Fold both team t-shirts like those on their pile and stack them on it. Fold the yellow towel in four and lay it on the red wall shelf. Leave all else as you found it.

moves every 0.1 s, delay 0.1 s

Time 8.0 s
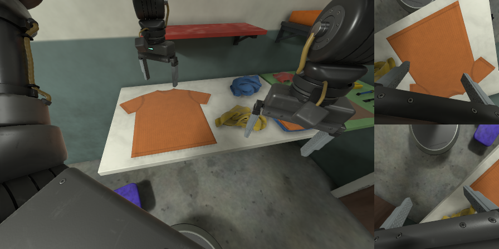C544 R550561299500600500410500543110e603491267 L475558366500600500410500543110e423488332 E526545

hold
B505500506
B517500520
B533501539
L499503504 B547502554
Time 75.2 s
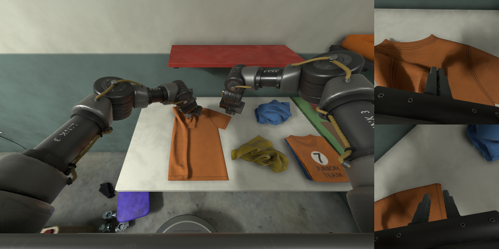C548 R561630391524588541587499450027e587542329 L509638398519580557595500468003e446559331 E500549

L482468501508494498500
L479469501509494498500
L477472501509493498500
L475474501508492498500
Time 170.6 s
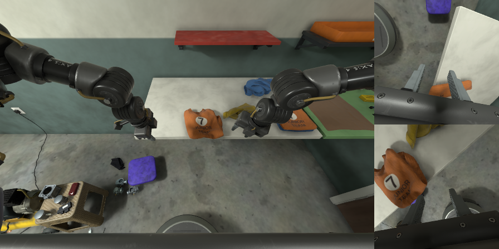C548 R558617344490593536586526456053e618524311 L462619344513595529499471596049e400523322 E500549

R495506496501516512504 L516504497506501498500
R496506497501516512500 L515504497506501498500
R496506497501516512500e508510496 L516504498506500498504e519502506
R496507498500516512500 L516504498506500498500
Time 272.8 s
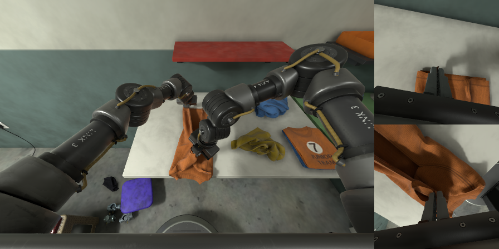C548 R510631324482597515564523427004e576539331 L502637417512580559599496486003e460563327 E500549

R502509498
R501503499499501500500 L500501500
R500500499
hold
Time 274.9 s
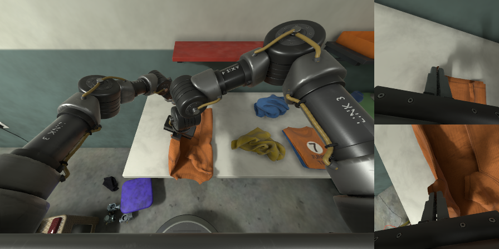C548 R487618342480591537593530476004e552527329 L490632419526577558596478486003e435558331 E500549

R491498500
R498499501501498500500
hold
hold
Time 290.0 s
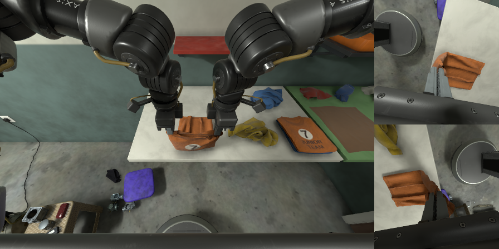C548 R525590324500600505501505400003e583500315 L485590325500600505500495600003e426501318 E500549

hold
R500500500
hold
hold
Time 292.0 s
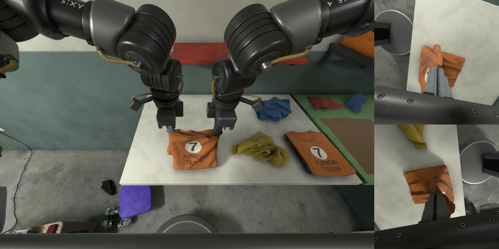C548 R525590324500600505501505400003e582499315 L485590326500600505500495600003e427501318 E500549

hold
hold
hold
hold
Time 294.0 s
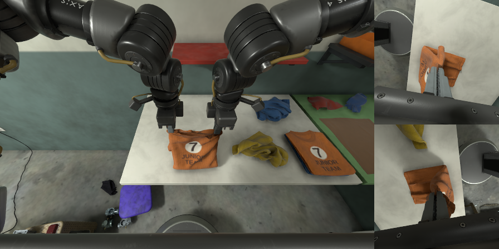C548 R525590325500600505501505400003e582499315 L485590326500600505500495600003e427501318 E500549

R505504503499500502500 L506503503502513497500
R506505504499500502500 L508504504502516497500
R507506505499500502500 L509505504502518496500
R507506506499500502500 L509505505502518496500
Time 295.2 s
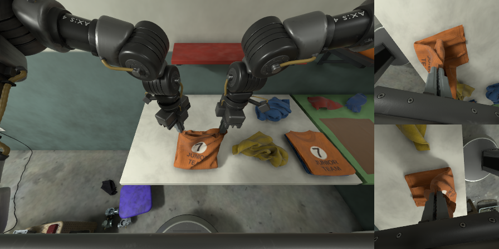C548 R532596330493600502500502400003e594506316 L494596331519598506561483578003e423508322 E500549

R506505505499500502500 L508505504502518496500
R507505504499500502500 L508505503502518496500
R507505504499500502500 L507505503502518496500
R507504503499500502500 L507504503502518496500
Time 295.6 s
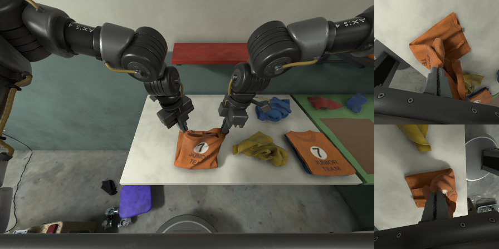C548 R534598331490600501501501400003e598509316 L497598332525597504577478560003e421512323 E500549

R505503502 L506503503502515496500
R503502502500500501500 L504502502501511497500
L502501500
R500501500
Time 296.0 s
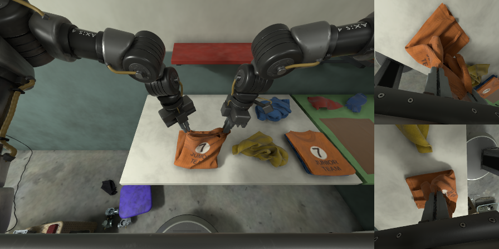C548 R536599333488599500501500400003e600511316 L499599333530595500585473545003e419514324 E500549

hold
hold
hold
hold
hold
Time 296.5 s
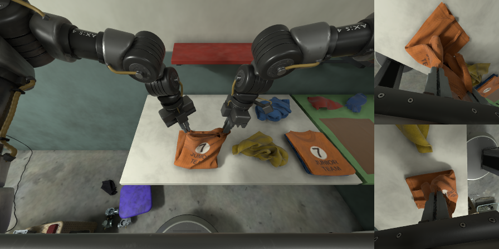C548 R536599333488599500501500400003e601511316 L499599333530595500585473545003e419515324 E500549

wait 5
L500500500
hold
R500502504 L500504504
R500506508499500500500 L499508509499499500500
R499512514 L498514515498498500500
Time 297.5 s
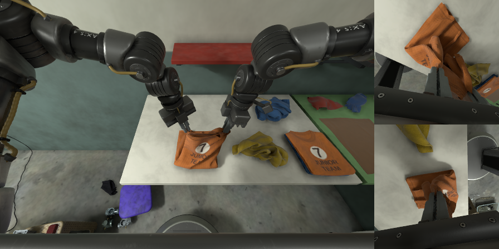C548 R536600334488599500501500400003e601511316 L499600334530595500585473545003e420515324 E500549

R498517517498500500500 L498517519498498500500
R498520518 L497520520498497500500e504513505
R498521517498500500500 L497520519497496500500
R499520516 L496520517496492502500
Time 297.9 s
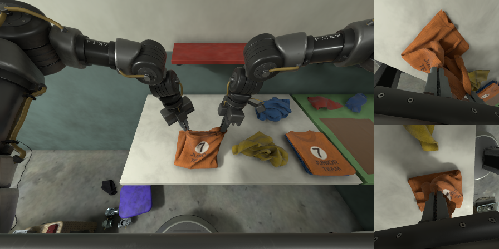C548 R535605339488599498501498400003e598516319 L498606340530595498584475548003e420520326 E500549

R498518515498501500500 L496518516495487503500
R498518515498501500500e488511508 L496518515494484505500
R498519515498501499500 L497518515494483505500
R497521515498501499500 L497519515493483505500
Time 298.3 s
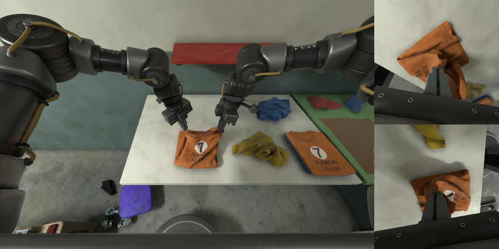C548 R535614346488599494500494400003e595522322 L497614347526596495575483564003e423525328 E500549

R497521514497501499500 L496518515493483504500
R496520514497501499500 L495518514493483504500
R497519514498501499500 L495518513494483505500
R497517512498501499500 L496518511494483505500
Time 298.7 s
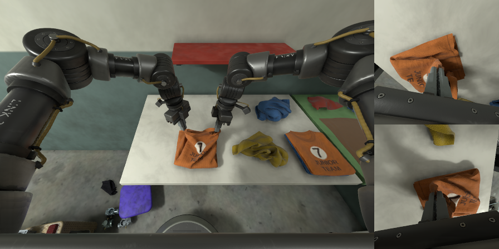C548 R533622351490599491499491400003e589527326 L495622353522597492559494581003e428531330 E500549

R498516511498501499500 L496517510495483506500
R498515510498501499500 L497516510495483506500
R499514509498501499500 L497515510495483507500
R499514508497501500500 L498514509495483507500
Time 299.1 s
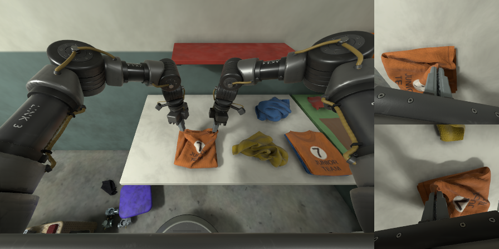C548 R532628356491599488497488401003e583532328 L494628357517598489539504592003e434537331 E500549

R499514507497500500500 L498513508495483507500
R499513507497500499500 L498513507495483506500
R498512507498500499500 L497513507495484506500
R498510506498501499500 L497511505496487505500
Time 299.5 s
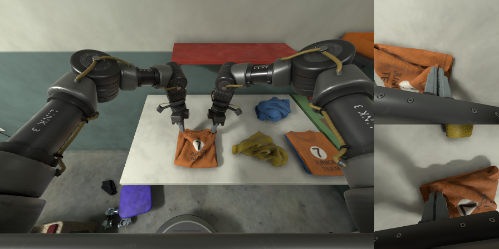C548 R532633359492598484497484401003e578537330 L493634360511598485517513598003e441542331 E500549

R499508504 L499508504497490504500
L500504502499494503500
hold
hold
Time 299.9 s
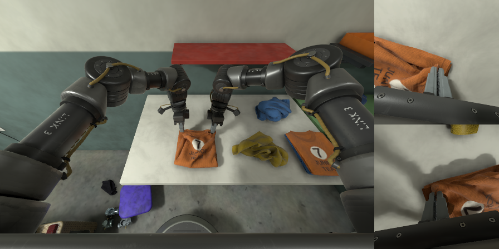C548 R532636360492598483496482402003e576540331 L493636362508598482504517598003e447546331 E500549

R499500500 L499500500
R499500500499500500500
hold
hold
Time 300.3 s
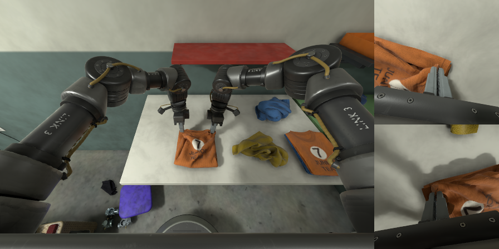C548 R532636360492598482496482402003e575540331 L492636362508598483504517598003e448546331 E500549

hold
hold
R501506501504500500500 L500506500503500500500
R501511501507500500500 L500513502507500500500
R501515502509500500500 L501517503509500500500
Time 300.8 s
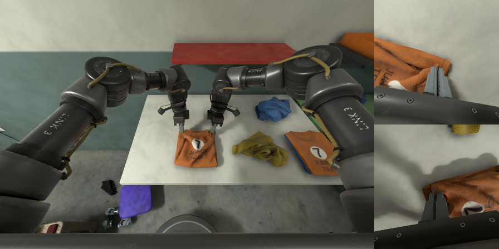C548 R532638361492599485496485401003e576540331 L492638362508599485504515599003e447546331 E500549

R500514503509500500500e509502499 L502515503510500500500
R500510507508500500500e504501499 L501509507509499500500e494501501
R499504512507499500500 L499504512507499500500
R498501519508499500500 L498500519508499500500
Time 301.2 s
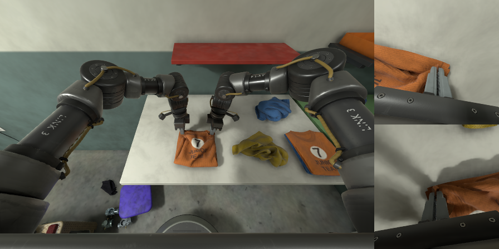C548 R532642363492600496496496400003e579541331 L493642364508600497504503600003e443549332 E500549

R498502525510499500500 L498501524509499500500
R498502527510499500500 L497500527510499500500
R497501527510499500500 L496500526510498500500
R496501527511499500500 L495500525511498500500
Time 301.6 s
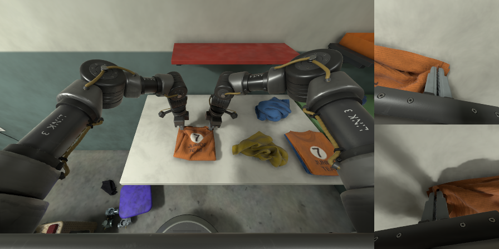C548 R531642371492599508498508400003e578542331 L492642373508599508503492600003e443548332 E500549

R495502526511499500500 L495501525510498500500
R495502526510499500500 L496501526510499500500
R495501526509499500500 L496501525509499500500
R497500527509499499500 L497501525509499500500
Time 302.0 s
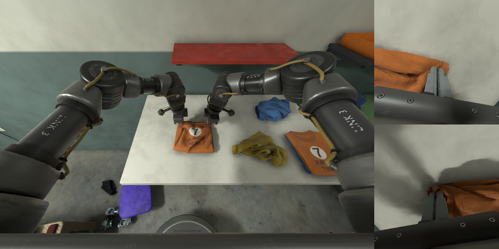C548 R529642381491597521499521402003e576543331 L490642382508597521501479598003e442549332 E500549

R498501526509499499500 L497501524508499500500
R498501526509499500500e493504501 L498500525509499500500
R499501526509499500500e492503501 L498500525509499500500
R499501522507499500500e494507501 L499500520507500500500
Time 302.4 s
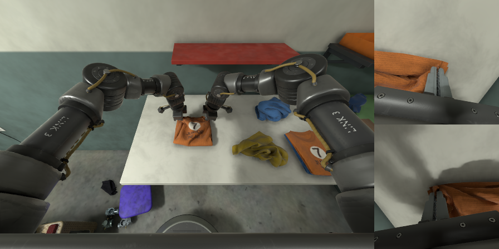C548 R528641391491595531500531405003e573545332 L489642392508594532499468595003e443550332 E500549

R500502516505499500500 L499501515505500500500
R501502510503500500500 L499500508
hold
hold
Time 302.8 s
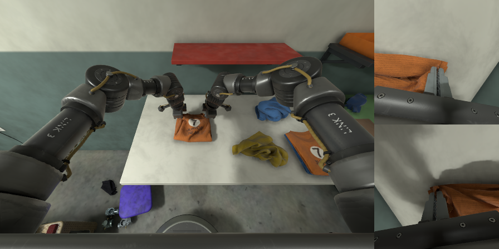C548 R528641396491593537501537407003e572547332 L489642396508593537499463593003e443552332 E500549

L500501501
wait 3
R500494500502500500500 L500493500502503501500
R500486499504500500500 L500485499505506502500
R501475498506499501500 L500474498507510503500e488474501
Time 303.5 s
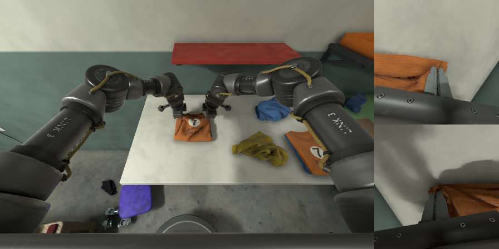C548 R528641396491592537501538407003e572546332 L489641396508592537500462593003e443551332 E500549

R501468496506499501500 L500469494508512504500
R501464493507499501500 L501465492508513504500
R500466490506500501500 L501467490507513503500
R499468488 L501467490505514503500
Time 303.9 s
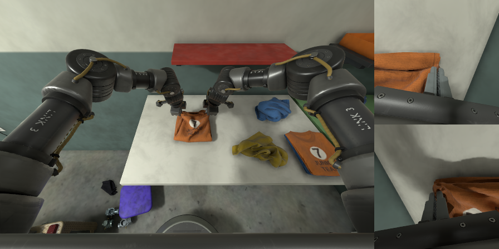C548 R528630395490589545501545411003e578539330 L489631394510589545516454587003e437541332 E500549

R498469486501500501500 L500468488504515504500
R498471483 L500468485503516505500e487468493
R498471481500499501500 L500469482503516505500
R500471480e508474491 L501470479502515505500
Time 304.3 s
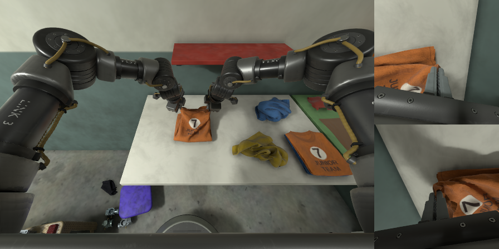C548 R528618389489587548500548412003e583530328 L489618390515586549535450579003e431530330 E500549

R501471478e509473490 L501471477502515504500
R501472477 L499473476502515504500
R500474475 L498475475502515504500
R499477473498500500500 L499477473501515504500
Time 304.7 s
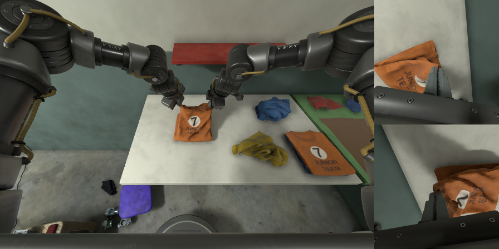C548 R528608382488587548501548412003e587520324 L490607382519586548551450570003e425518326 E500549

R499480472496500500500 L501479470499515504500
R499481470494500500500 L501481468498514504500e489478489
R499483468494500500500 L500484467498514503500e490479488
R499485467494500500500 L500485467498513503500e490482489
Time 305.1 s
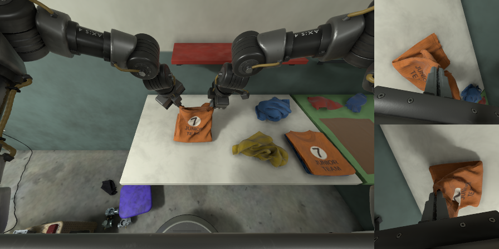C548 R528598370488589544501545410003e589513321 L489598370524587544568453556003e420510322 E500549

R499486466495500500500 L500488467498513503500e490485490
R499488465495500500500 L500488467498512503500
R499490465495500500500 L500490468498512503500
R499492471496500500500e501487492 L500492473499510502500
